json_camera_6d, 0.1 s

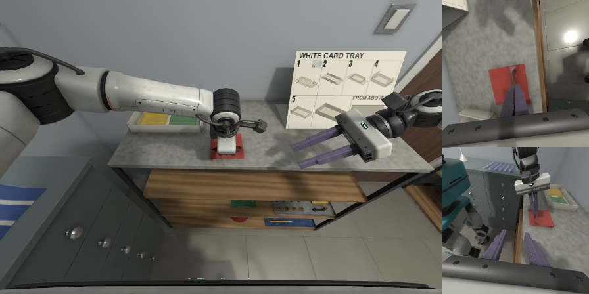R 226 25 434, -79 40 46, 1 -74 67, 50. L 24 2 557, 6 32 95, -1 95 -32, 2. Base. Head 0 49. Camera 1352, 0 -66 -75
{"right": {"position": [0.226, 0.025, 0.434], "rotation": [-0.612, -0.534, -0.583, 0.013, -0.744, 0.668], "gripper": 0.050}, "left": {"position": [0.024, 0.002, 0.557], "rotation": [0.998, -0.009, -0.055, -0.009, 0.947, -0.321], "gripper": 0.002}, "base": [0.000, 0.000, 0.000], "head": [0.000, 0.848]}

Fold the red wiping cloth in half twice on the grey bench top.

{"right": {"position": [0.226, 0.025, 0.434], "rotation": [-0.615, -0.533, -0.582, 0.013, -0.744, 0.668], "gripper": 0.050}, "left": {"position": [0.023, 0.008, 0.557], "rotation": [0.998, -0.003, -0.056, -0.009, 0.977, -0.211], "gripper": 0.000}, "base": [0.000, 0.000, 0.000], "head": [-0.001, 0.848]}
